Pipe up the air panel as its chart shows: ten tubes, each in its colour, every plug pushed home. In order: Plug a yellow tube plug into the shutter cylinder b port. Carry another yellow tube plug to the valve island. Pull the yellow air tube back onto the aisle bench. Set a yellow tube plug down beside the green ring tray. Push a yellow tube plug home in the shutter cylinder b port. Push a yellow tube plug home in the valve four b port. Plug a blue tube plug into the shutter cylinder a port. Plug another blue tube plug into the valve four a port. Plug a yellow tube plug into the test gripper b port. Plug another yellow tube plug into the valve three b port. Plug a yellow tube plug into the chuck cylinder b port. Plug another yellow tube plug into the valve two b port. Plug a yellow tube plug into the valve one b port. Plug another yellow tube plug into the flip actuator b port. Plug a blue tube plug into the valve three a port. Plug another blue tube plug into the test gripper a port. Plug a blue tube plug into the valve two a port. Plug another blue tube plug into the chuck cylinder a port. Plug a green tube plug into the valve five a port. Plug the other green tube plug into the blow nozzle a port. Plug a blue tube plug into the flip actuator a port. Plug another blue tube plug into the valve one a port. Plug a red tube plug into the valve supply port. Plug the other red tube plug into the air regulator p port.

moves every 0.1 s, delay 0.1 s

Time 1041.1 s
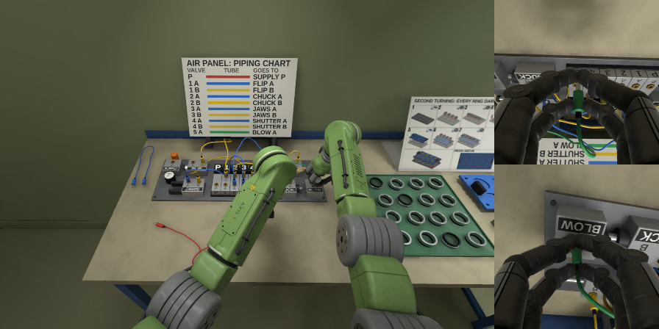C546 R564672392500598518401503483000t518495645i518505645m482508646r482492647e557611303 L513655363497591541400498498000t518506646i518493646m482491647r482515647e475620277 E500546

Rt500500498i500496496m500493495r500508494
Rt500489501i500511501m500508500r500492499
R499498499t500488502i500513502m500510500r500490500
Rm500510501r500490500
Rt500496501m500505501r500495501
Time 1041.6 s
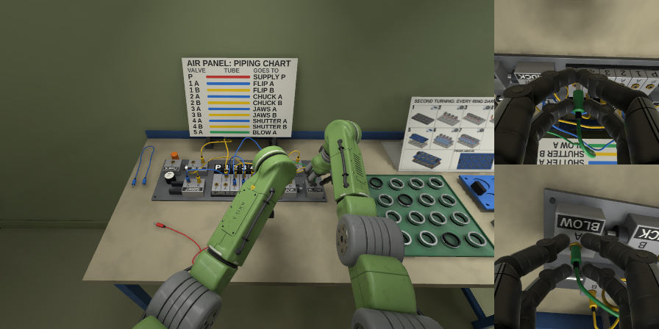C546 R564671392499598519401503483014t518485646i518514646m482515646r482485646e558610303 L513655363497591541400498498000t518506646i518493646m482491647r482515647e475620277 E500546

hold
Rr500501500
Rm500499500r500501500
R499499498
hold
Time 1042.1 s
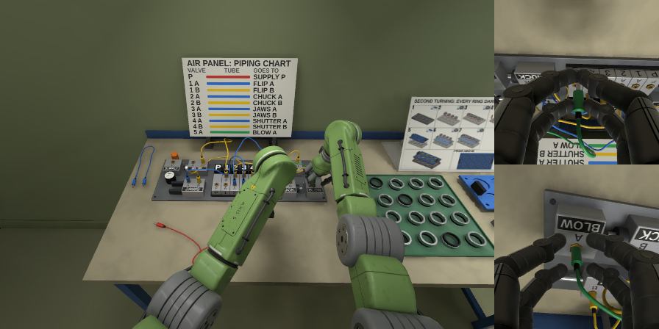C546 R565671392499598519401503483019t518482647i518518647m482518647r482482647e558611303 L513655363497591541400498498000t518506646i518493646m482491647r482515647e475620277 E500546

hold
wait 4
Rt500505500i500495500m500495500r500505500
hold
Rt500505500i500494500m500495500r500505500
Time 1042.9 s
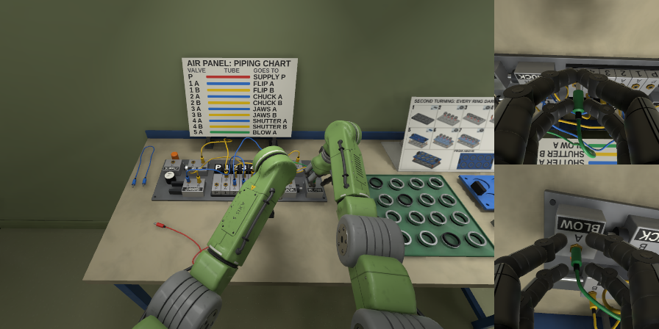C546 R565671392499598519401503483015t518485647i518516647m482515647r482484647e558611303 L513655363497591541400498498000t518506646i518493646m482491647r482515647e475620277 E500546

Rt500505500i500494500m500495500r500505500
Rt500505500i500494500m500495500r500505500
Rt500505500i500494500m500495500r500505500
Rt500505500i500494500m500494500r500501500
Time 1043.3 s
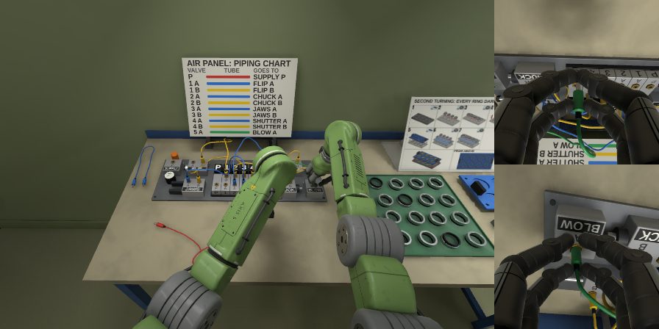C546 R565671392499598519401503483001t518491647i518509647m482510647r482489647e558611303 L513655363497591541400498498000t518506646i518493646m482491647r482515647e475620277 E500546

Rt500505498i500491496m500491496r500509496
R499500499t500513492i500480488m500478488r500522488
R499502499t500524485i500466477m500465477r500537477
R499503498t500526484i500464475m500462474r500539475
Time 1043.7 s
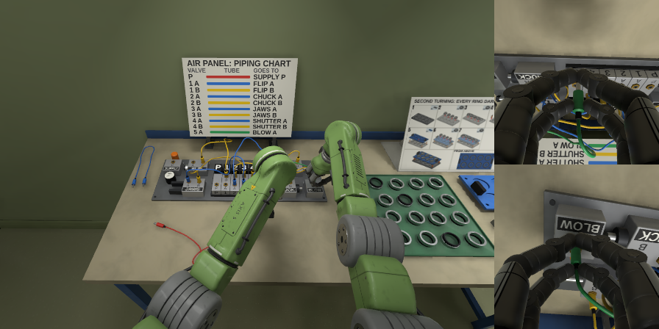C546 R565672392499598519401503483000t518494646i518505646m482508647r482491646e558611303 L513655363497591541400498498000t518506646i518493646m482491647r482515647e475620277 E500546

R499504497i500465475
R499506497
R499508497
R499509497
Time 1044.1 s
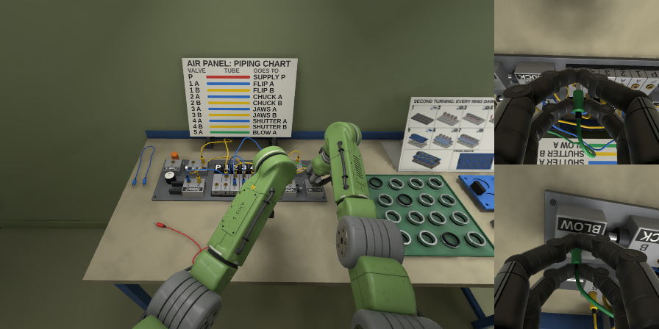C546 R565672393500598520401503483000t518495645i518505646m482507646r482491646e558611303 L513655363497591542400498498000t518506646i518493646m482491647r482515647e475620278 E500546

R499511497
R499512497m500463475
hold
hold
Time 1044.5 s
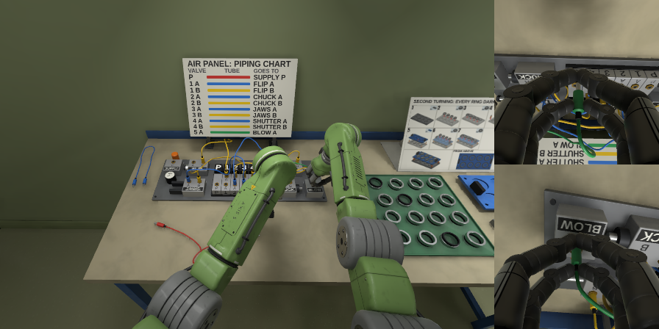C545 R565672393500598521401503483000t518495645i518505646m482507646r482491646e558612303 L513655363497591542400498498000t518506646i518493646m482491647r482515647e475620278 E500546

R499509497
R499508498
R499506498
R499504498
R499502499
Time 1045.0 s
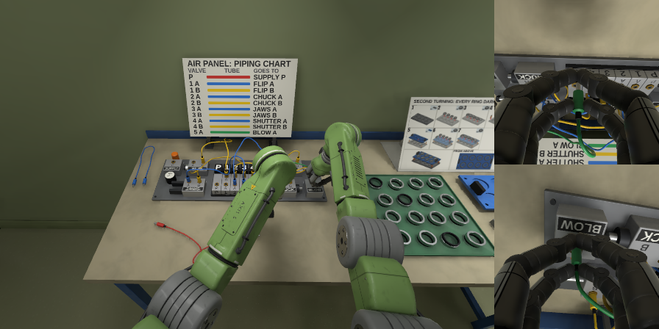C546 R565672393500598520401503483000t518495645i518505646m482508646r482491646e558612303 L513655363497591541400498498000t518506646i518493646m482491647r482515647e475620278 E500546

R499501499i500465476r500537476
Rt500516490i500475484m500473483r500528484
Rt500500498i500496496m500493495r500508495
Rt500489501i500511501m500508500r500493500
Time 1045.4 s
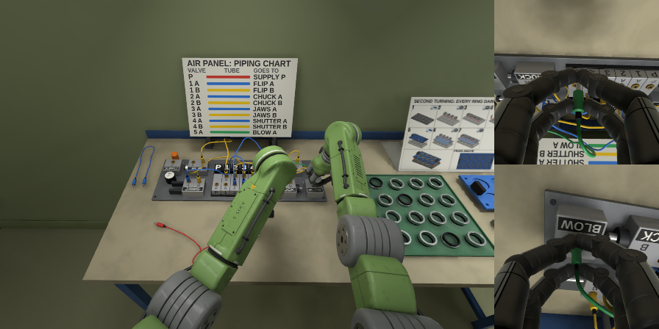C546 R565672393500598519401503483000t518495645i518505646m482508646r482492646e558611303 L513655363497591541400498498000t518506646i518493646m482491647r482515647e475620278 E500546

Rt500489501i500513501m500510500r500490500
Rm500511501r500490501
Rm500506501
R499498498m500501500r500499500
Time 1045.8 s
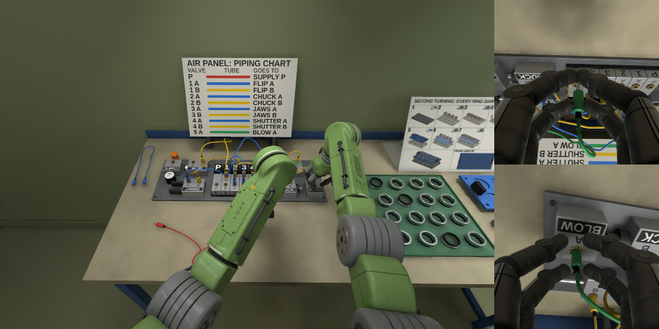C546 R565673392499598519401503483016t518484646i518515646m482517646r482483646e558611303 L513655363497591541400498498000t518506646i518493646m482491647r482515647e475620277 E500546

R499498498t500499500m500499500r500501500
hold
hold
hold
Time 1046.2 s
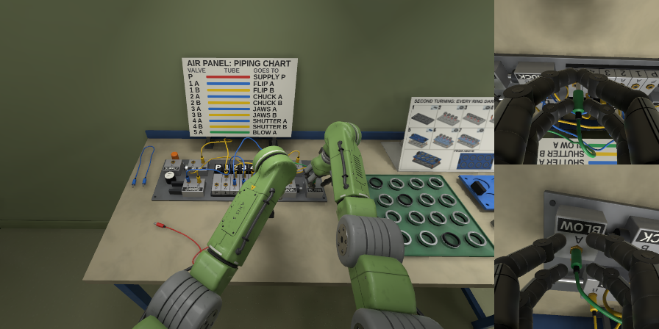C546 R565672392499598519401503483019t518482646i518517646m482518646r482482646e558611303 L513655363497591541400498498000t518506646i518493646m482491647r482515647e475620277 E500546

R499497497501500500500
R500495494502500500500r500499500
R501493491
R501492489502500500500
R501490489502499500500
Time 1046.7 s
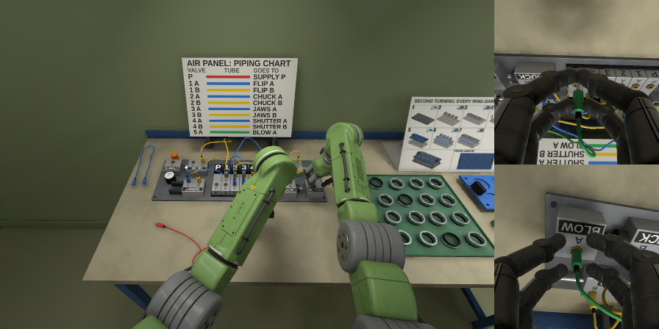C546 R565671391499598520401503483019t518482646i518517646m482518646r482482646e558612300 L513655363497591541400498498000t518506646i518493646m482491647r482515647e475620277 E500546

R501490489502499500500
R503489489501499500500 L501500500500498500500
R504490489501498500500 L502500502500495500500
R504489489501497500500 L504500503501491500500
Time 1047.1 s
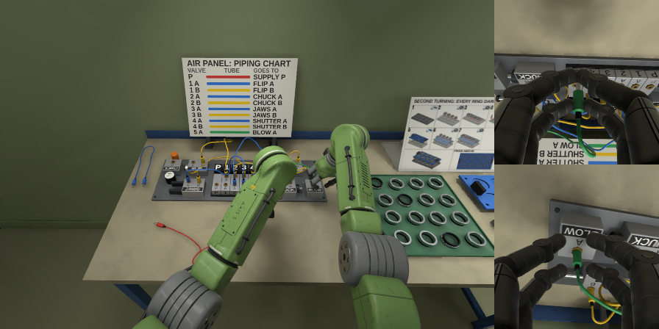C546 R566667387499597523402503482019t518482646i518518646m482518646r482482646e558614295 L514655363497591541400498497000t518506646i518493646m482491647r482515647e475620278 E500546

R504490490t500499500i500501500m500501500 L506500505502489500500
R505490490500498500500 L507502505502488501500
R505490489501497501500 L506502506501488501500
R505489489501497501500 L505503508501488500500
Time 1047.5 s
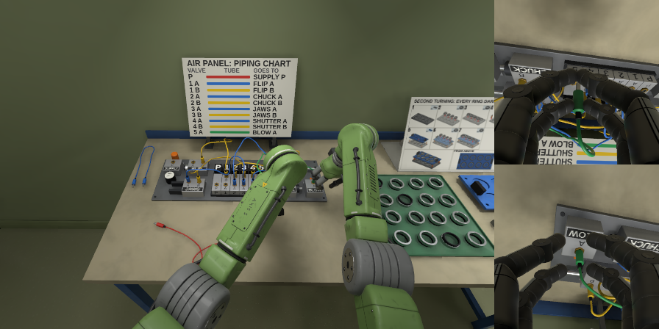C546 R568663383498597524402504479021t518482646i518518646m482518646r482482646e559615292 L516656365490590542402497482000t518506646i518493646m482491647r482515647e479618280 E500546

R505489489501497500500 L505503509502488500500
R504490489501497500500 L504505511502488500500
R504490489 L503506513502488500500
R505490489501498500500 L502507516502490500500
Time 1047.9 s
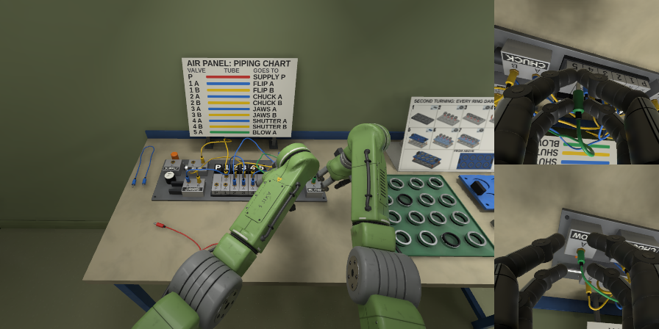C546 R570659379496596526403503475021t518481646i518518646m482519646r482482646e560615288 L519658369482590541406497465000t518506646i518493646m482491647r482515647e484614285 E500546

R505490489501497501500 L501509518501492500500
R505491488501497501500 L499509520501495500500
R505490489502497501500 L496509520
R505491489 L493509519
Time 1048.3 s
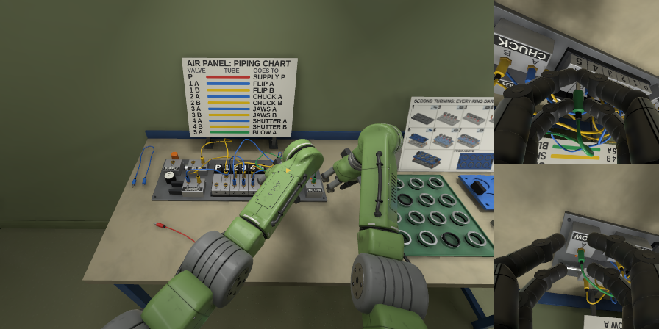C546 R573655374495596528404503472021t518481646i518518646m482519646r482482646e561615284 L520662377477589539411497454000t518506646i518493646m482491647r482515647e489610292 E500546

R505492489501498500500 L492509518
R504492490501497500500 L493511515
R504493492 L494514511
R504494493501499501500 L497513505
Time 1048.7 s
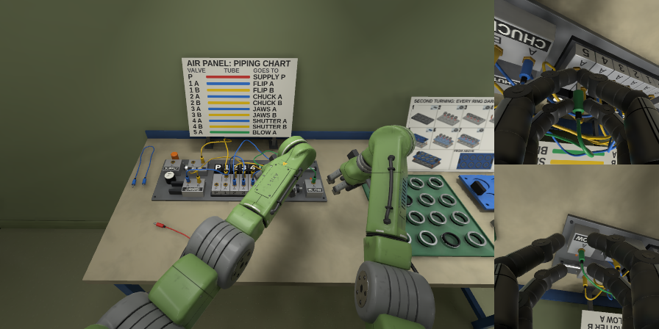C546 R575652370493595530405503468021t518481646i518518646m482519646r482482646e561615280 L518666385476589539412497453000t518506646i518493646m482491647r482515647e489608298 E500546

R503495494501499501500 L498510501
R502497496501499500500 L499505498
hold
hold
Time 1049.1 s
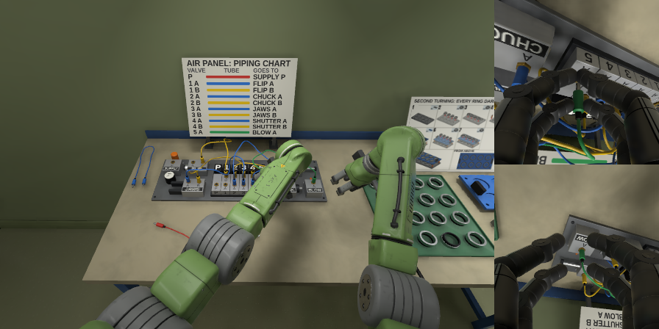C546 R577650369492595531406503467021t518481646i518518646m482519646r482482646e562615279 L517671386477589540411497454000t518506646i518493646m482491647r482515647e489608299 E500546

hold
hold
hold
L499500500
L499501500
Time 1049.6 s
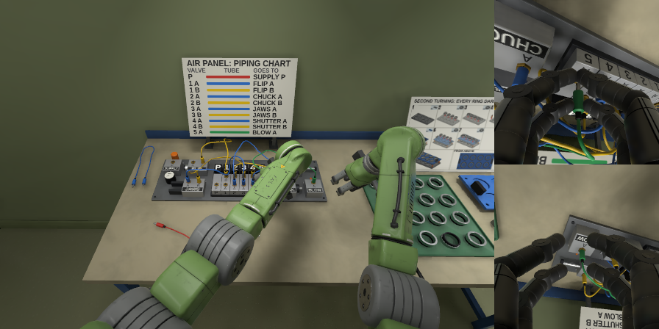C546 R577650369492595531406503467021t518481646i518518646m482519646r482482646e562615279 L517671386477589540411498454000t518506646i518493646m482491647r482515647e489609299 E500546

L498503499
L498504499
L498504499
L499503499
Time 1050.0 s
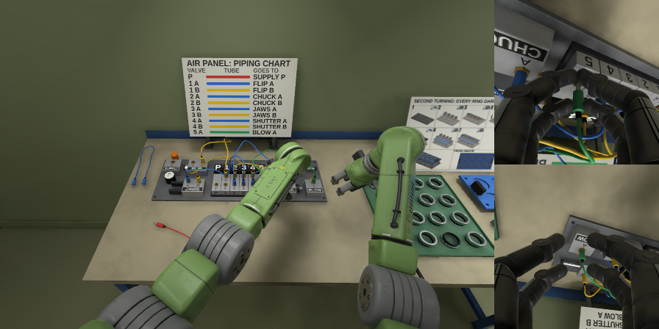C546 R577650369492595531406503467021t518481646i518518646m482519646r482482646e562615279 L517673387477589540411497454000t518506646i518493646m482491647r482515647e489609299 E500546

L499503498
L499504498
hold
hold
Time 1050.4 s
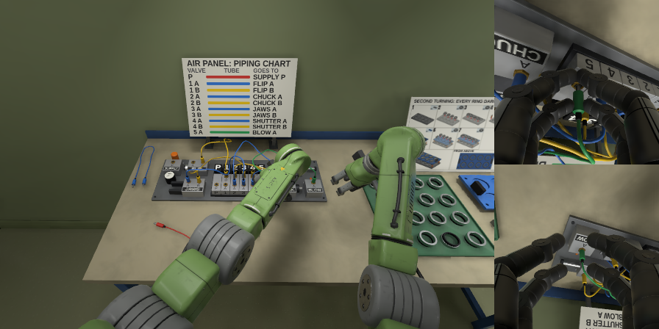C546 R577650369492595531406503467021t518481646i518518646m482519646r482482646e562615279 L517674387477589540411498454000t518506646i518493646m482491646r482515647e489609300 E500546

hold
L499502498
L499503497
L499504497
L499503498
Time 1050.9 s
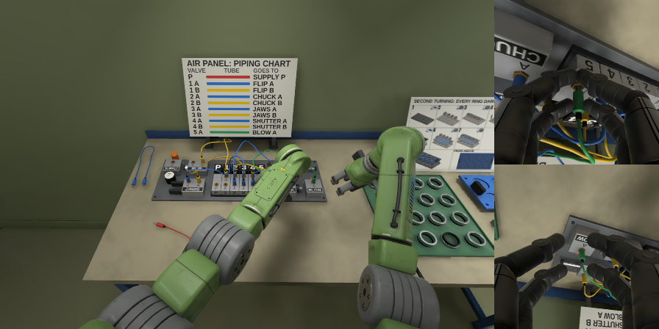C546 R577650369492595531406503467021t518481646i518518646m482519646r482482646e562615279 L517674387477589540411498454000t518506646i518493646m482491646r482515647e489609300 E500546

hold
hold
L499501498
L499500498
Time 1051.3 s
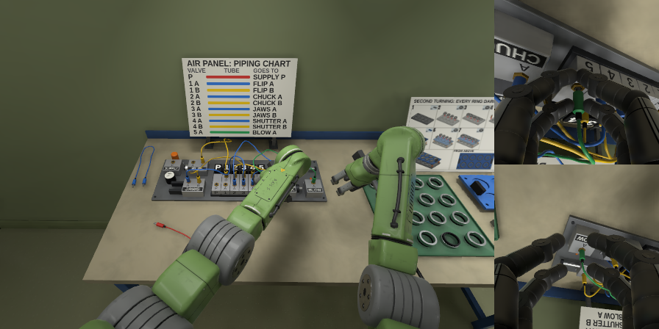C546 R577650369492595531406503467021t518481646i518518646m482519646r482482646e562615279 L517674387477589540411498454000t518506646i518493646m482491646r482515647e489609300 E500546

L499499499t500500499i500502498m500504498r500493497
Lt500506500i500495500m500498500r500498499
L499500498t500509501i500491501m500494500r500501500
Lt500508501m500494500r500502500
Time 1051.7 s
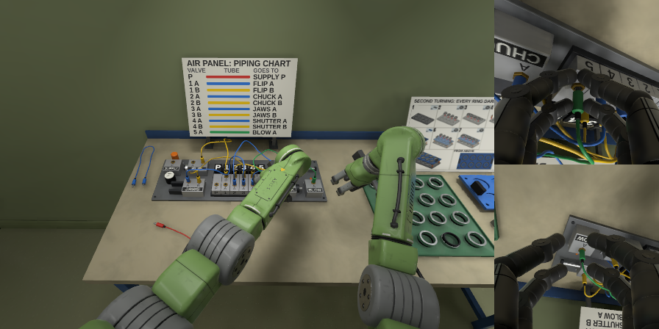C546 R577650369492595531406503467021t518481646i518518646m482519646r482482646e562615279 L517674386477589540411497454002t518509646i518491646m482489647r482515647e489609299 E500546

Lm500495500
hold
Lm500499500
Li500499500
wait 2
L498495499497500498500
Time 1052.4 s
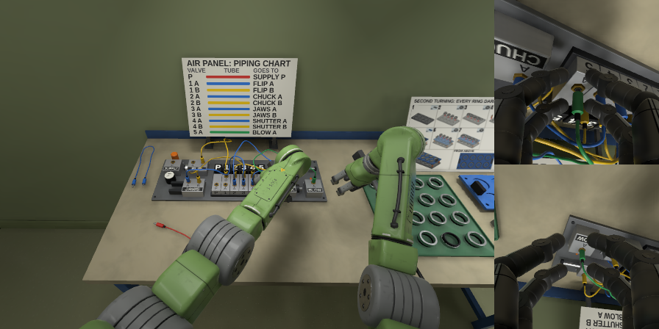C546 R577650369492595531406503467021t518481646i518518646m482519646r482482646e562615279 L518674386477589540411498454016t518516647i518484647m482484646r482516647e489609299 E500546

L498492500493500496500
L497490501491500495500
L496491500491500496500
L497490499492500496500
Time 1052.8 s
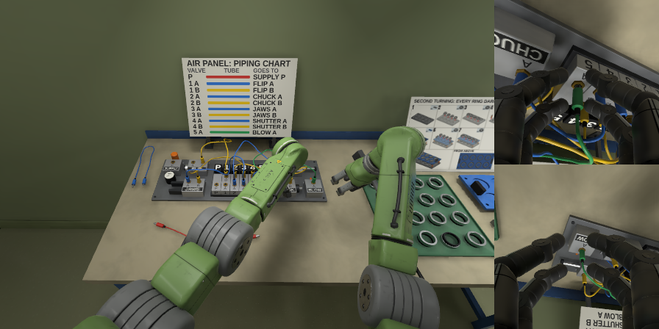C546 R577650369492595531406503467021t518481646i518518646m482519646r482482646e562615279 L517672386481593533411498454016t518516647i518484647m482484646r482516647e489605303 E500546

L497491499492500495500
L497494498
hold
hold
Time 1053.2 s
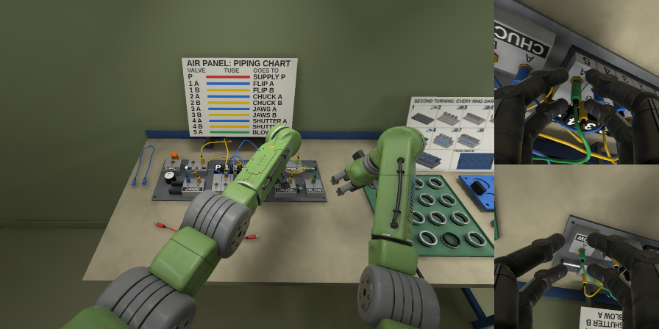C546 R577650369492595531406503467021t518481646i518518646m482519646r482482646e562615279 L517669386486596523411498454016t518516647i518484647m482484646r482516647e488599307 E500546

hold
hold
L499500499
Re500499502 L500500500e501502503
hold
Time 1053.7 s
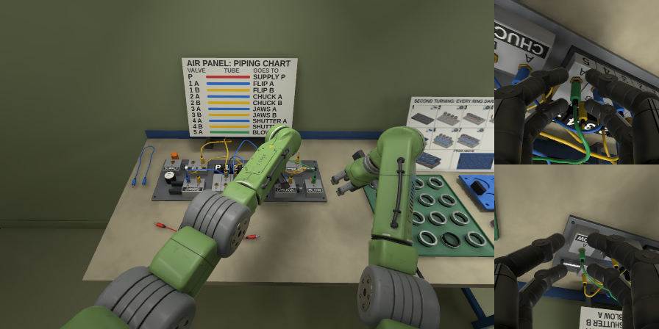C546 R577650369492595531406503467021t518481646i518518646m482519646r482482646e562615279 L517669386486596523411498454016t518516647i518484647m482484646r482516647e488599307 E500546

hold
hold
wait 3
L498499498
L498499497
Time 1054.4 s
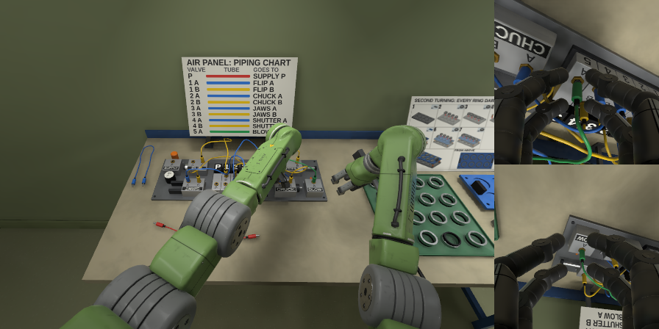C546 R577649369492595531406503467021t518481646i518518646m482519646r482482646e562614279 L517668386486596523411498454016t518516647i518484647m482484646r482516647e488600307 E500546

hold
hold
hold
Lt500495500i500505500m500505500r500494500
hold
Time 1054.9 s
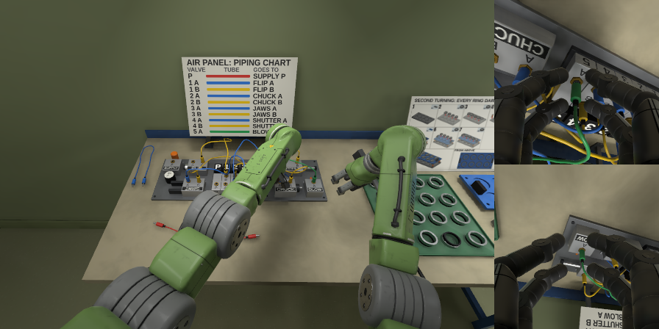C546 R577649369492595531406503467021t518481646i518518646m482519646r482482646e562614279 L517668386486596523411498454014t518515647i518485647m482484646r482515647e488600307 E500546

Lt500495500i500506500r500494500
Lt500495500i500506500m500505500r500494500
Lt500495500i500506500m500505500r500494500
Lt500495500i500506500m500502500r500499499
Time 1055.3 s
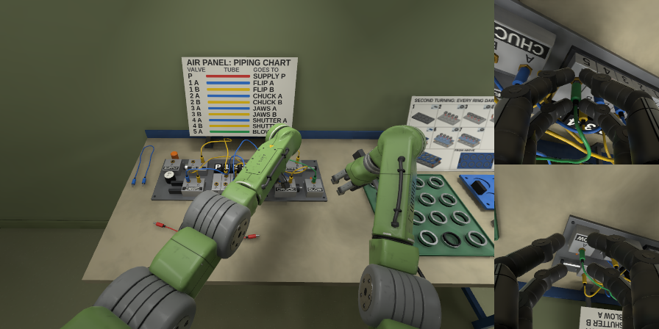C546 R577649369492595531406503467021t518481646i518518646m482519646r482482646e562614279 L517668386486596523411498454001t518509647i518491647m482489647r482510648e488600307 E500546

L498501498t500495500i500506500m500500499r500499499
L498503499t500494499i500507499m500500499
L499505498t500496498i500506497m500505498r500494498
L499505498t500489494i500517491m500516494r500484493
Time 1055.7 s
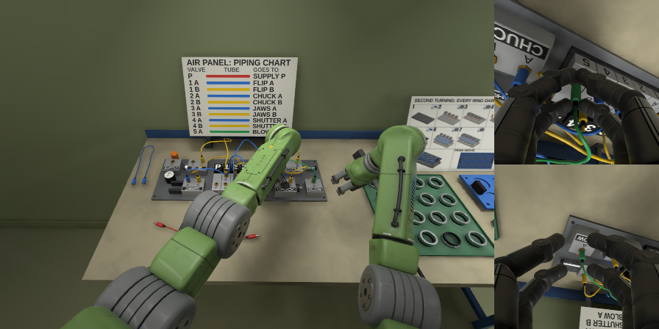C546 R577649369492595531406503467021t518481646i518518646m482519646r482482646e562614279 L517669386486596523411498454000t518506648i518493649m482489647r482509647e488600307 E500546

L499507497t500492496i500512494m500512496r500489496
R499499499 L498508498
L498510498t500493497
L498512498
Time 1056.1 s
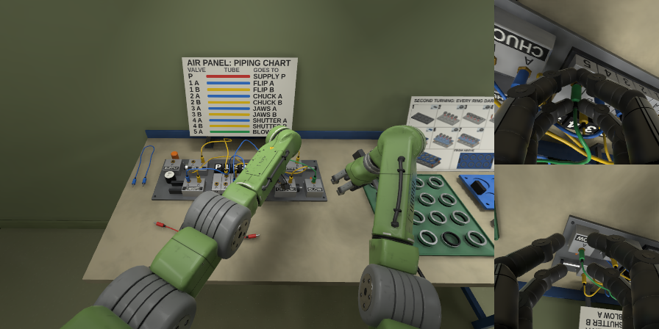C546 R577649369492595531406503467021t518481646i518518646m482519646r482482646e562614280 L517670387486596524411498454000t518505647i518494648m482490646r482509646e488601308 E500546

L498514497
L499513497
L499513496m500510497
hold
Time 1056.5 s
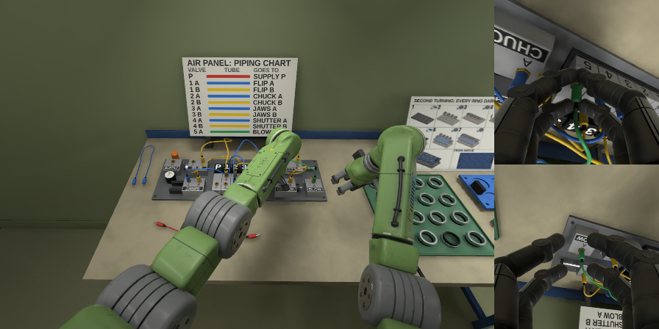C545 R577649369492595531406503467021t518481646i518518646m482519646r482482646e562614280 L517671388486596525411499454000t518505647i518494648m482491646r482509646e489601308 E500546

hold
L498510497
L498508497
L498506497
L498504497
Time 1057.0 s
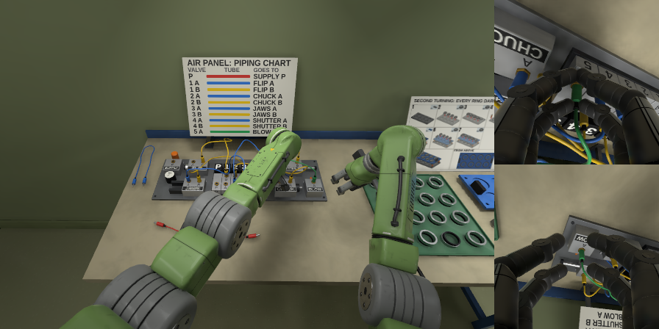C545 R577649369492595531406503467021t518481646i518518646m482519646r482482646e562614280 L517671387486596525411498454000t518505647i518494648m482491646r482509646e488601308 E500546

L498502497
L498500497
L498498498
L499497498
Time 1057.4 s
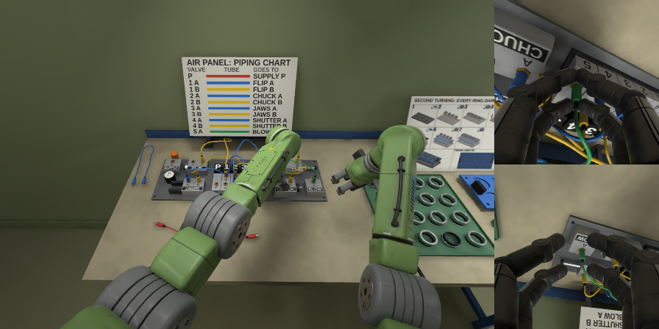C546 R577649369492595531406503467021t518481646i518518646m482519646r482482646e562614279 L517670386486596524411498454000t518505647i518494648m482490647r482509647e488601307 E500546

L499497498t500492496i500513494m500511495r500488495
Lt500491495i500514493m500513494r500486494
Lt500490496i500515493m500514494r500485494
Lt500489495i500516492m500515493r500484493
Lt500488494i500518491m500516492r500483492
Li500519490m500518492r500481491
L499499499t500488494
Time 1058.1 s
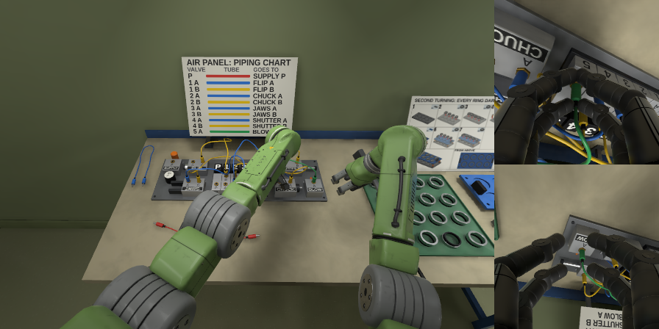C546 R577649368492595531406503467021t518481646i518518646m482519646r482482646e562614278 L517670386486596523411498454000t518505647i518494647m482491647r482509647e488600307 E500546

Lt500493496i500512493m500512494r500487494
Lt500504499i500499498m500501498r500499498
Lt500511499i500490499m500493499r500507499
Lt500511500i500489500m500492500r500508499
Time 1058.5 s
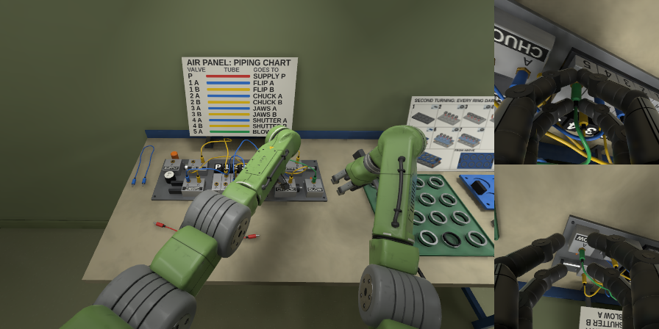C546 R577649369492595531406503467021t518481646i518518646m482519646r482482646e562614279 L517670386486596523411498454000t518507646i518493646m482490647r482510647e488600307 E500546

Lm500492501r500508500
Lm500496501r500504501
L498500498m500499500r500501500
hold
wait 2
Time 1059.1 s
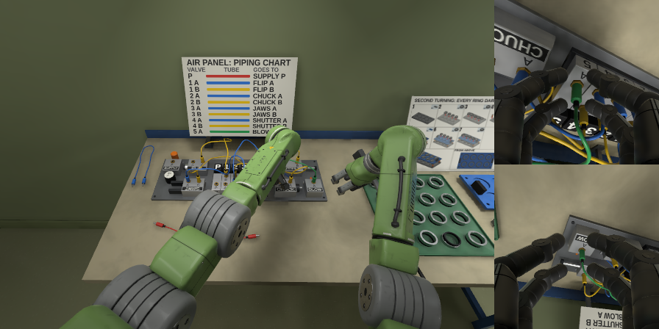C546 R577649369492595531406503467021t518481646i518518646m482519646r482482646e562614279 L517670386486596523411498454018t518517646i518483647m482483647r482517646e488600307 E500546

L500497495
L502493491
L504489487501501500500
L505486485501502500500
L506485485500504500500
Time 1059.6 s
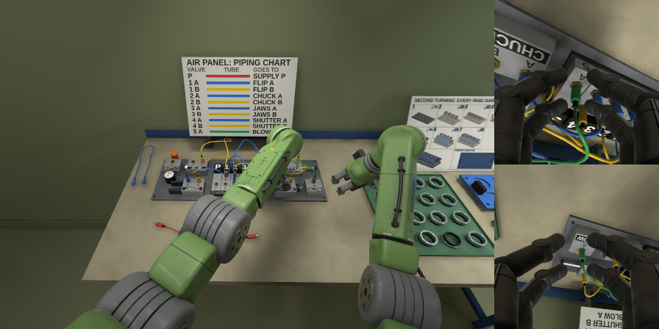C546 R577649368492595531406503467021t518481646i518518646m482519646r482482646e562614278 L518668384486596524411498455018t518517646i518483647m482483646r482517646e488602304 E500546

L506485485500505500500
L505485485500507500500
L504486484500508500500
L501485483499509500500
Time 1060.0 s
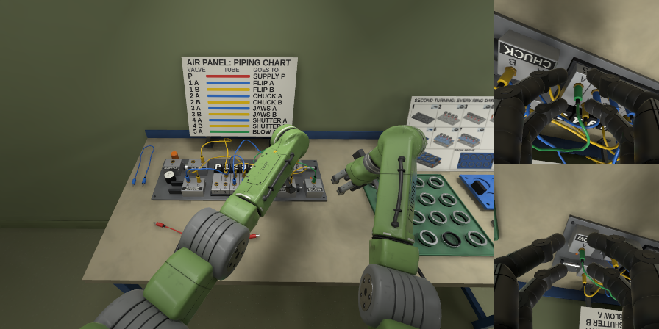C546 R577649369492595531406503467021t518481646i518518646m482519646r482482646e562614279 L521662378488596525408499461018t518517646i518483647m482483646r482517646e487604299 E500546

L497486483499508500500
Re500499501 L493486484499507500500e493507490
L490487485499507500500
L486488486498507500500
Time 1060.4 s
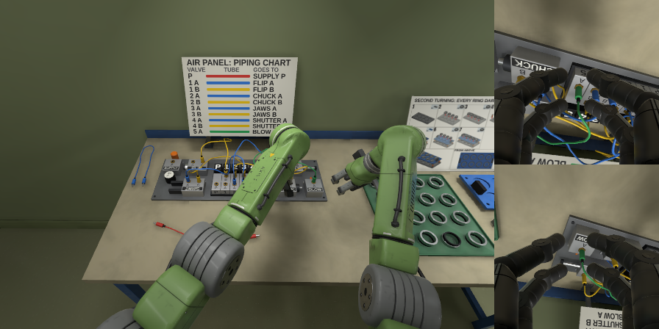C546 R577649369492595531406503467021t518481646i518518646m482519646r482482646e562614279 L520656372491596526404499473018t518517646i518483647m482483646r482517646e484607293 E500546

L483489488498506500500
L482490489498505500500
L481491490498504500500
L480493490498504500500
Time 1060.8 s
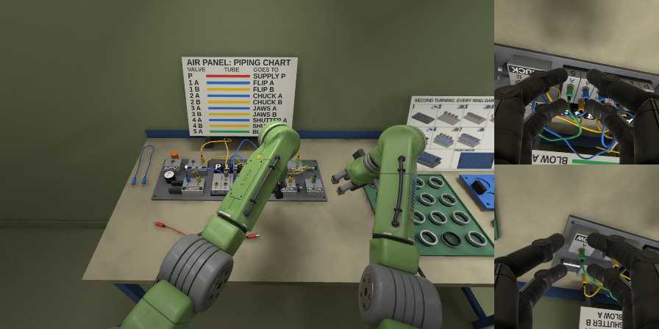C546 R577649369492595531406503467021t518481646i518518646m482519646r482482646e562614279 L514651367494597525402499482018t518517646i518483647m482483646r482517646e480609289 E500546

L480493491498504500500
L481494492498504500500
L482494493499503500500
L485497494499502500500
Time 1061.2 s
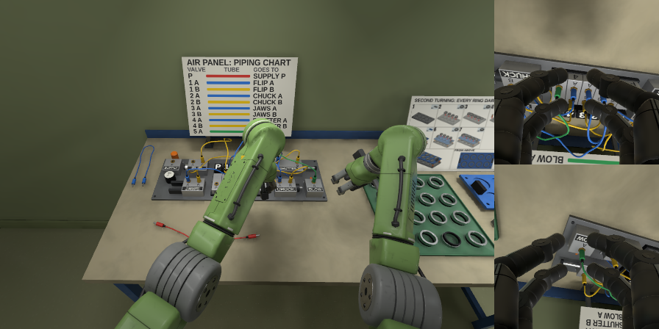C546 R577649369492595531406503467021t518481646i518518646m482519646r482482646e562614279 L506649364496597523401499488018t518517646i518483647m482483646r482517646e475610286 E500546

L489498496
L494499498499501500500
hold
L499499499
